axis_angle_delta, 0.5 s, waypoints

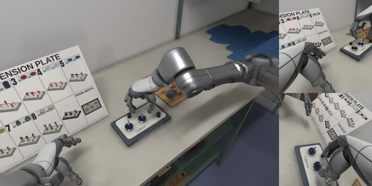R 542 -142 87, 0 0 -100, 82 57 0, 42, tips 14 22 134, 26 79 136, 7 82 136, -11 44 71. L 532 127 78, -6 -46 -89, -91 40 -15, 104, tips 9 10 133, 25 -112 135, 6 -113 135, -11 -113 131. Base. Camera 189 160 601, 56 -47 -68, -67 -74 -4

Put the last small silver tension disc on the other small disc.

right position: 2.0 -6.6 3.4; rotation: 0.00 0.00 -1.00 4.7; gripper: 3.1; thumb: 0.0 0.8 -0.2; index: 0.0 -0.5 -0.1; middle: 0.0 -0.6 -0.2; ring: 0.0 0.0 -0.3
left position: 0.0 0.0 0.0; rotation: 1.00 0.00 0.00 0.1
base: 0.0 0.0 0.0
